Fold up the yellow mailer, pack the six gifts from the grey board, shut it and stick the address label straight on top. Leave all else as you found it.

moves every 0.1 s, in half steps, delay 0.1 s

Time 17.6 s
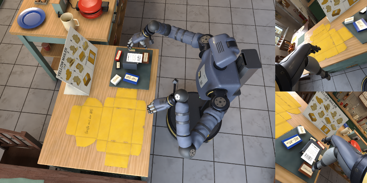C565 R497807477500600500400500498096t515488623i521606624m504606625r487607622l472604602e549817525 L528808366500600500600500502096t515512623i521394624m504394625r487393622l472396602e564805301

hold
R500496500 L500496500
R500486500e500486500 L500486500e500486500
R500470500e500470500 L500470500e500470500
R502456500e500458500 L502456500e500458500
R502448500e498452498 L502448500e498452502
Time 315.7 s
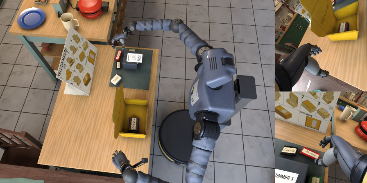C565 R459842505492595470403500525053t515513625i524581625m506580625r490540566l478539559e565784504 L475825291500600500557500418080t515501625i521406625m504406626r487405622l473404607e559799247

hold
hold
R496514498
R496530494
R495540488
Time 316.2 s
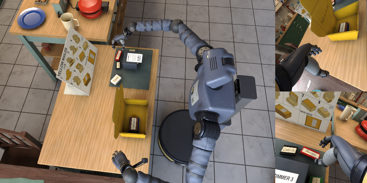C565 R459844505492595470403500525053t515513625i524581625m506580625r490540566l478539559e564785504 L475825291500600500557500418080t515501625i521406625m504406626r487405622l473404607e559799247

R497544486
R497542488
R500536494
R500520498e496504496
Re498496500
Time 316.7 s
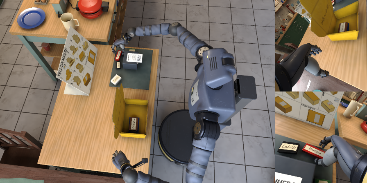C565 R458854502492595470403500525053t515513625i524581625m506580625r490540566l478539559e562789502 L475825291500600500557500418080t515501625i521406625m504406626r487405622l473404607e559799247

hold
Rt500504500i500496500m500495500
Rt500512500i500488500m500488500
Rt500512500i500488500m500488500
Rt500511500i499488500m500487500
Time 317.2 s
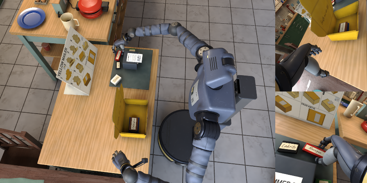C565 R458854502492595470403500525034t515522625i524571625m506570626r490540566l478539559e562789502 L475825291500600500557500418080t515501625i521406625m504406626r487405622l473404607e559799247

Rt500508500i499489500m500497500
Rt501507498i499499499m500496498
Rt502517495i499496498m499493496r500500497l501500498
Rt502524492i499493497m499490495
Rt502522494i499491498r500500497l501500497
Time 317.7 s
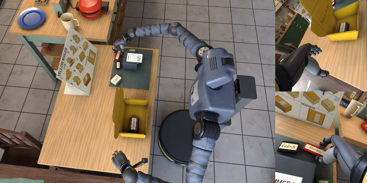C565 R458854502492595470403500525029t515524624i523568625m506568625r490540564l479539558e562789502 L475825291500600500557500418080t515501625i521406625m504406626r487405622l473404607e559799247

Rt502522494i499488497m500487496r500500497
Rl500500498
Rr500500497l500500498
R500496500
R500482502t501523493r500501497l500501498
